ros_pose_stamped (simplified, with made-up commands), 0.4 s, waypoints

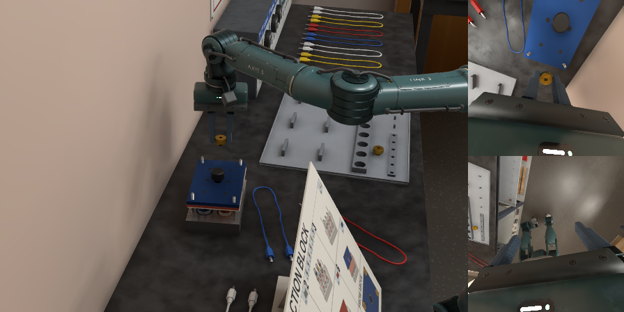R 382 -165 327, 0 0 -100, 0 -100 0, 110. L 350 698 133, 0 -1 -100, 36 93 -1, 25. Base. Camera -882 1143 889, 79 -31 -52, -35 -94 2
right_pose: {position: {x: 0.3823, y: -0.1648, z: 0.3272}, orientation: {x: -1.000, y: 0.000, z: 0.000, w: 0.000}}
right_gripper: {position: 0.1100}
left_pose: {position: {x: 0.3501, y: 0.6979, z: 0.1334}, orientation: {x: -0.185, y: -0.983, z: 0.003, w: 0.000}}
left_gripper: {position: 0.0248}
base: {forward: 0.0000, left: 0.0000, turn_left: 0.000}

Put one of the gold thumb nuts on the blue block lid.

right_pose: {position: {x: 0.3821, y: -0.1652, z: 0.3269}, orientation: {x: -1.000, y: 0.000, z: 0.000, w: 0.000}}
left_pose: {position: {x: 0.3372, y: 0.7315, z: 0.1349}, orientation: {x: -0.123, y: -0.992, z: 0.000, w: 0.003}}
left_gripper: {position: 0.0185}
